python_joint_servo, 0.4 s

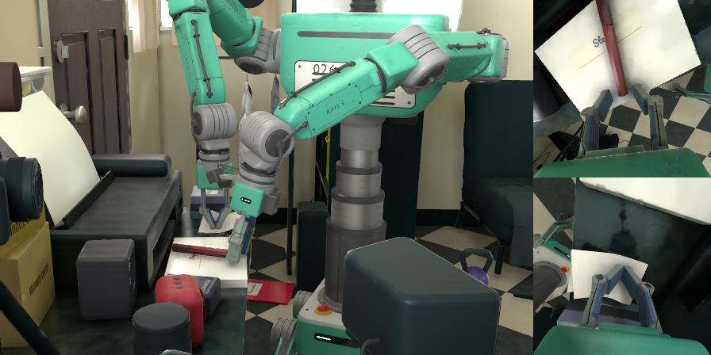R joints 123 6 21 106 -49 -28 25, 470 -193 13, 0 0 -100, 45 -89 0, 0. L joints 97 -14 43 41 -37 -54 -46, 634 -68 31, 6 -23 -97, -99 -11 -4, 34. Torso joints 229. Base. Camera 1575 359 448, -90 -36 -26, -37 93 1
right.servo_j([2.152, 0.109, 0.362, 1.859, -0.859, -0.481, 0.442])
right.gripper.move(0.000)
left.servo_j([1.687, -0.246, 0.750, 0.721, -0.654, -0.948, -0.797])
left.gripper.move(0.034)
torso.move(0.229)
base.move(0.000, 0.000, 0.000)

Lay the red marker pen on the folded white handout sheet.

right.servo_j([2.146, 0.112, 0.359, 1.865, -0.875, -0.473, 0.455])
left.servo_j([1.683, -0.248, 0.750, 0.714, -0.653, -0.952, -0.800])
torso.move(0.230)
